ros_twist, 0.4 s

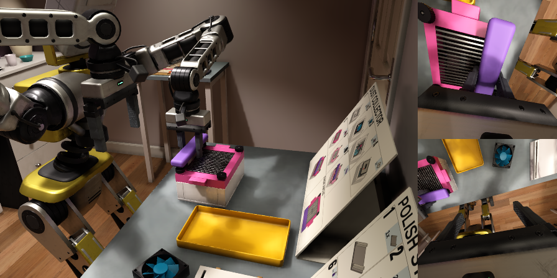R 282 -192 1064, 0 0 -100, 0 -100 0, 110. L 323 52 903, 0 0 -100, -100 -1 0, 37. Base. Camera 710 -734 1351, -35 83 -43, 93 36 -6

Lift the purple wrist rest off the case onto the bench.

right_twist: {linear: {x: 0.000, y: 0.000, z: 0.000}, angular: {x: 0.00, y: 0.00, z: 0.00}}
right_gripper: {position: 0.110}
left_twist: {linear: {x: 0.002, y: 0.001, z: 0.012}, angular: {x: 0.00, y: 0.00, z: 0.00}}
left_gripper: {position: 0.031}
cmd_vel: {linear: {x: 0.000, y: 0.000}, angular: {z: 0.000}}
